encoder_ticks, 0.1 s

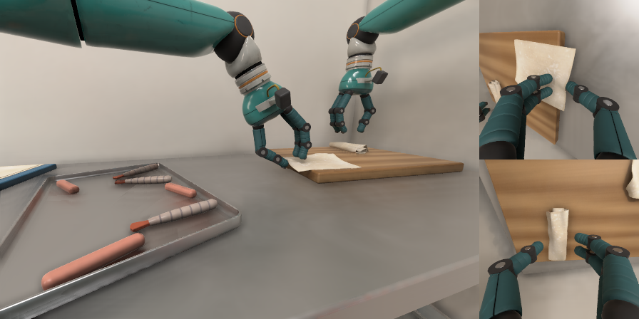R joints 130 79 -112 57 117 -85 -85, 595 -488 936, 0 0 -100, 10 100 0, 48, tips 0 -34 145, 12 32 147, -12 32 147. L joints 116 15 -69 63 98 -66 -25, 506 -241 885, -5 -50 -87, 8 86 -50, 21, tips 0 19 145, 12 -19 147, -12 -18 147. Torso joints 380. Base. Head -18 12. Camera 183 -29 957, 93 -30 -21, -31 -95 0
3524,2946,769,2695,3375,1082,1086,48,0,-34,145,12,32,147,-12,32,147,3368,2216,1259,2766,3158,1294,1763,21,0,19,145,12,-19,147,-12,-18,147,380,0,0,2048,1844,2184

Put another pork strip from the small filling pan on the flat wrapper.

3524,2946,769,2695,3375,1082,1086,48,0,-33,145,12,31,146,-12,32,147,3370,2219,1261,2768,3159,1291,1764,21,0,19,146,12,-19,147,-12,-18,147,380,0,0,2048,1844,2184
